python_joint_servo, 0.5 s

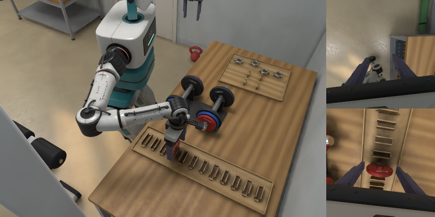R joints 115 84 -112 112 93 -92 42, 372 -429 70, 0 0 -100, -26 -97 0, 103. L joints 103 103 -78 119 -80 113 -82, 270 481 158, 0 0 -100, 98 -17 0, 75. Torso joints 331. Base. Camera 470 -989 988, -17 63 -76, 97 25 -1
right.servo_j([2.009, 1.474, -1.962, 1.958, 1.626, -1.601, 0.737])
right.gripper.move(0.103)
left.servo_j([1.799, 1.793, -1.369, 2.080, -1.399, 1.964, -1.430])
left.gripper.move(0.075)
torso.move(0.331)
base.move(0.000, 0.000, 0.000)

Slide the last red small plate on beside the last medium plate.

right.servo_j([1.958, 1.480, -1.983, 1.964, 1.592, -1.533, 0.737])
